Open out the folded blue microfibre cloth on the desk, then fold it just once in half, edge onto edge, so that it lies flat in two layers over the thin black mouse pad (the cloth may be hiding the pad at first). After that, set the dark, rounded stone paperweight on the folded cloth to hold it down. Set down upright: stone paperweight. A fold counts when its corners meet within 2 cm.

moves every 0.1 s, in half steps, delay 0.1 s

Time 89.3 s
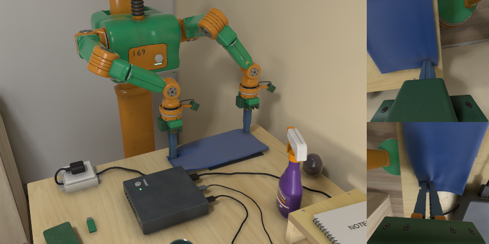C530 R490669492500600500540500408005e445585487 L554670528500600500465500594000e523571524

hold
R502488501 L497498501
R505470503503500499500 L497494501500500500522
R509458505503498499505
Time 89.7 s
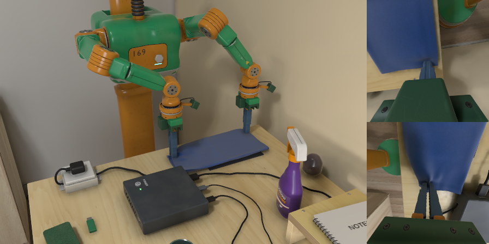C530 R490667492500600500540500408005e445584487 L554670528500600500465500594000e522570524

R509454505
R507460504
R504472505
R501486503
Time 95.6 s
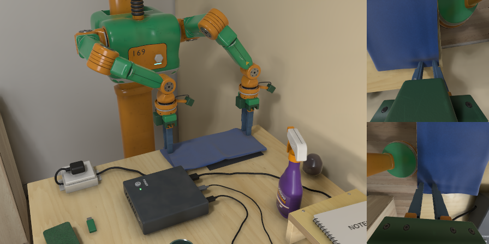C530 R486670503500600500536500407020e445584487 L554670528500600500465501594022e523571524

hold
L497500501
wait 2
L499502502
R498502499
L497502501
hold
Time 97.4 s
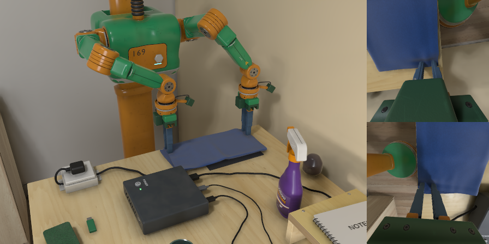C530 R486670503500600500535500406013e445584487 L554670528501600500465500594017e522571523

R499502502500500500497 L499504502500500500496
L499502502500500500496
R499504502500500500497 L499504502500500500496
L498504503500500500497
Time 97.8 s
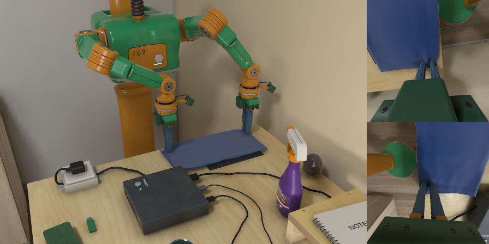C530 R486670503500600500535500406006e445584487 L554670528500600500465500594009e522571523

R499504502500500500497
L499504502500500500497
hold
hold
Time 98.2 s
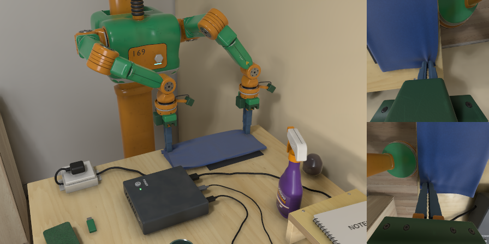C530 R486670503500600500535500406003e445584487 L554670528500600500465501594003e523571524

hold
R498504499500500500505
L497504501502500501505
hold
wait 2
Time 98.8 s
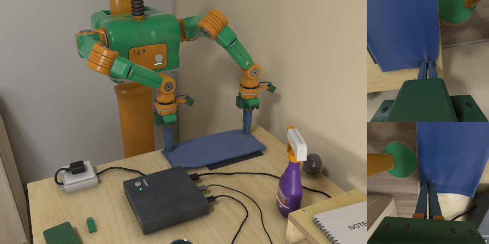C530 R486670503500600500535500406003e445584487 L554670528500600500465500594003e522571523

hold
R513492501500496500500 L511492504500494500500
R527480501499492502500 L524480507500488500500
R525468496500496500500 L522466501499488497500
R517458491500504500500 L515456495499488497500
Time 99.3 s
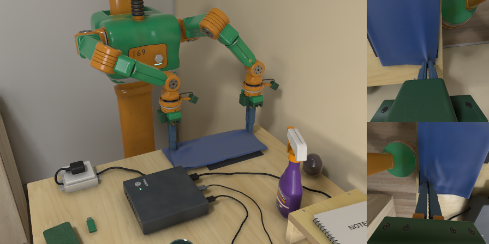C530 R490667502499600500538500408003e447583488 L558667528500600500460500592003e523570524

R508458491500508500500 L505458491500490500500
R503468490501508498500 L501464489500492500500
R501482494 L501480494
hold
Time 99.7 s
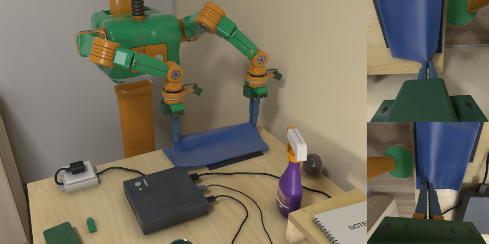C530 R492659500500600501534501406003e446579488 L560658526500600500454500589003e520566525

hold
hold
R501490494498508499500 L499488495498492499500
R505478487498516496500 L501476487497482498500
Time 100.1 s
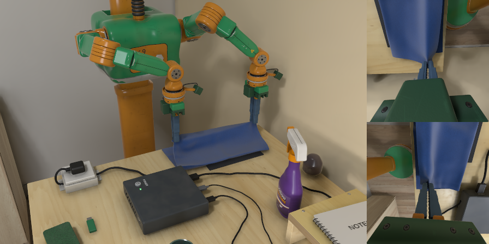C530 R492658500500600500533500406003e446579488 L560658526500600500453500588003e520566525

R509466480497524494500 L505466480496476500500
R512460475496530491500 L508460474493470501500
R515462469496532491500 L508462470493466501500
R516466468497534489500 L509466468493466501500
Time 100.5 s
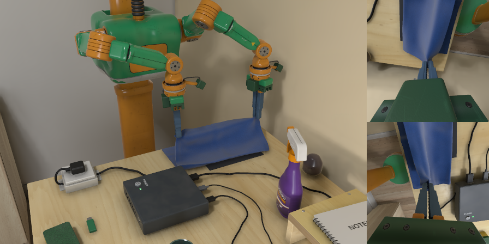C530 R495651495505600498514497401003e444575488 L561650521501600496436504577003e518564525

R514472467497534489500 L510472466490466501500
R515476465497534489500 L509476464488466500500
R517478466498534487500 L509478464490466501500
R517480466498534487500 L508480466490466501500
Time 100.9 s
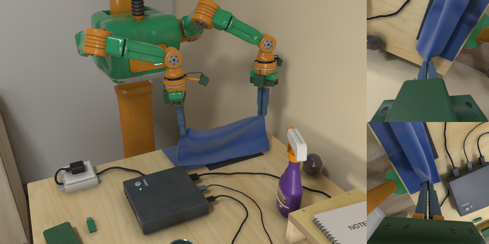C530 R499644487512599494487496401003e443572488 L564644513502599490418507557003e517563525

R514486467500534488500 L508486466489466503500
R515492469501534487500 L508492466490466506500
R515496469501534487500 L510496466490466506500
R514496467502532488500 L509498468488466505500
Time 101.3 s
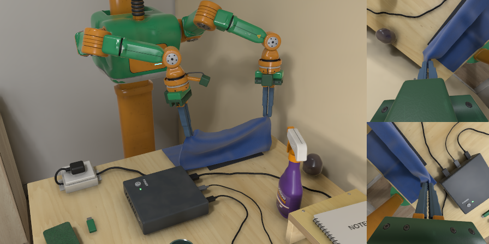C530 R503642480519598491461499408003e442572488 L566642505501599484406506534003e518565525

R513498468502532488500 L507498467488466505500
R513498468501534487500 L507498467490466506500
R513502468502534485500 L508502466491466508500
R512508470503532486500 L508508466491468508500
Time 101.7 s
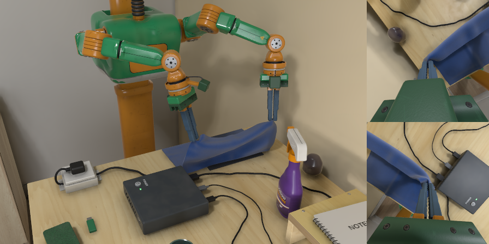C530 R507641472525596487439506421003e442574487 L568642497501597477400503507003e520567524

R513510468504532484500 L508510466489468507500
R515510469504532484500 L509512468488466509500
R512512470506532485500 L509514468488466509500
R512512470506532485500 L507514467488468509500
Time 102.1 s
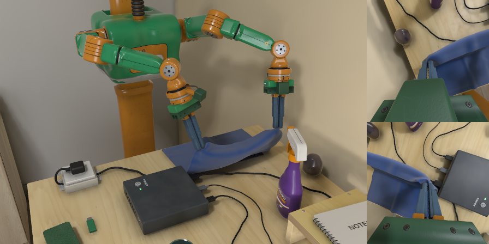C530 R511644465532593485423516439003e442577487 L571644489500595470402495482003e524571524

R513516468505532482500 L507518467490468510500
R513522468505532482500 L507522467490468510500
R512528467507530483500 L510528466487468511500
R511532469507530483500 L510532466487470511500
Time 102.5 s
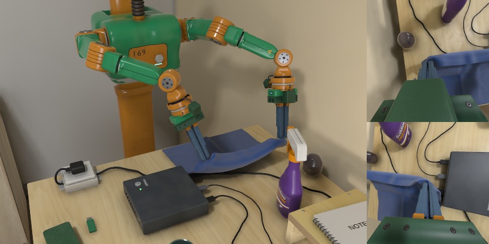C530 R515649458539590481413530460003e444582486 L573649481500593463410484459003e528576524

R511532472505528482500 L508532470490470510500
R510528474504524484500 L506530473490474510500
R506520481505520487500 L505522480492480507500
R502514488505514491500 L502514488494486503500
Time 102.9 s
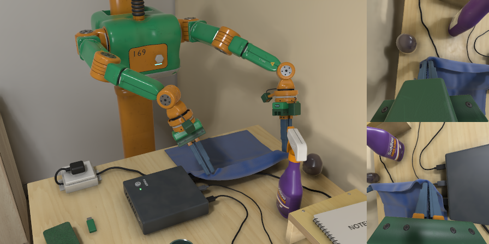C530 R518655451545586478411542480003e446589487 L575656475500590457422473443003e533584525

R500506496 L500506496496492502500
hold
R496498502498500499500
hold
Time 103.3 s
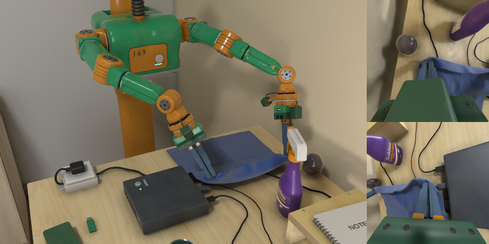C530 R518657450547585477412544484003e447591488 L576658473501589455426471440003e534587526

hold
hold
hold
R497500505
R498498508 L495498504
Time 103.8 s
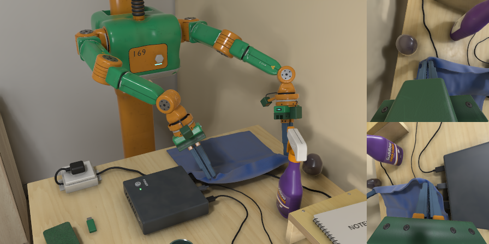C530 R518657449547585477412544484003e446591487 L576658473501589455426471440003e534586526

R497498505
hold
hold
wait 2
R496498502500500500529 L496498502500500500529
